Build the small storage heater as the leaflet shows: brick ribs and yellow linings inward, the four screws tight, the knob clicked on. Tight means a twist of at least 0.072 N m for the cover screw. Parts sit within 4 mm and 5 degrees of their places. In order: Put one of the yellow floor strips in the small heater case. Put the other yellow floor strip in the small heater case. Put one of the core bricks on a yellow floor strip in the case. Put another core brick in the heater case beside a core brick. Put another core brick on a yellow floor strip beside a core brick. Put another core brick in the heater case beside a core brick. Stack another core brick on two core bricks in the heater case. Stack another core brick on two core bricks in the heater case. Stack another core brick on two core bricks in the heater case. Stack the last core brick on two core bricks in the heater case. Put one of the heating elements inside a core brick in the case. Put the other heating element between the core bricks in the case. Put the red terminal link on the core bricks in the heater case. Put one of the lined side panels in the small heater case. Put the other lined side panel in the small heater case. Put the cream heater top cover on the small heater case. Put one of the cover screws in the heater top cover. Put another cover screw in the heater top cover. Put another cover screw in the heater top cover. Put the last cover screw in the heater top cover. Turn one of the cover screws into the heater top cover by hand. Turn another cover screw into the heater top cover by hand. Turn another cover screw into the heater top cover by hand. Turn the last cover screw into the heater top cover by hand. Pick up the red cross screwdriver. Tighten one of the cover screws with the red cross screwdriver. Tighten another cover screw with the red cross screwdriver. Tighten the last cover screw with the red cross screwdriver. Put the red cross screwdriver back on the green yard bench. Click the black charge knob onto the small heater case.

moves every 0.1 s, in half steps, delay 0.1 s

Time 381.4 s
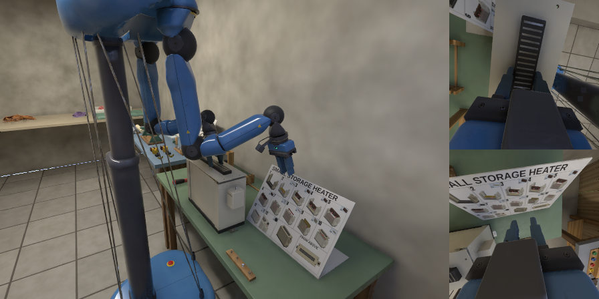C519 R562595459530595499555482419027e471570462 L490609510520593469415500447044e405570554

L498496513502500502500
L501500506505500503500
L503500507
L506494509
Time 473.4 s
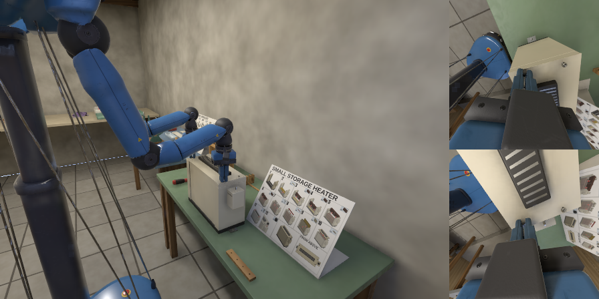C519 R499612476500600500598500520008e437565427 L456612545499600500600501496008e384565513

R498494498500608500500 L500494502500608500500
R498494498500610500500 L500494502500608500500
R498494498500610500500 L500494502500610498500
R498494498500608500500 L500494500500610498500
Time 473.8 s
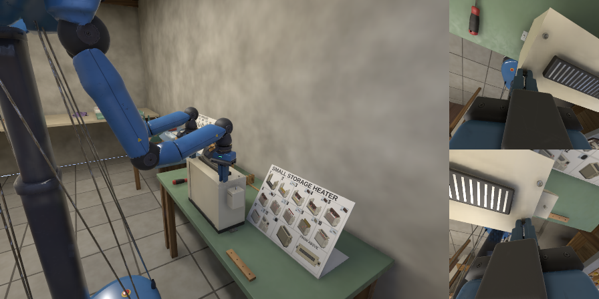C519 R500612476501600501581500441008e437565427 L456612545499600500564501423008e384565513

R498494498500608502500 L502494500500608500500
R498494498500608502500 L502494500500608500500
R498494498500608502500 L502494500500608498500
R498494498500610502500 L502494500500608498500
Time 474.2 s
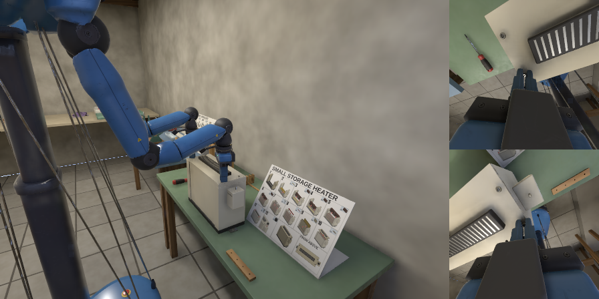C519 R500612476501600500510500401008e437565427 L456612545499600500486500401008e384565513

R498494498500610500500 L502494500500610498500
R498494498500608500500 L502494500500610498500
R498494500500608502500 L502494500500608498500
R498494500500608502500 L502494498500608498500
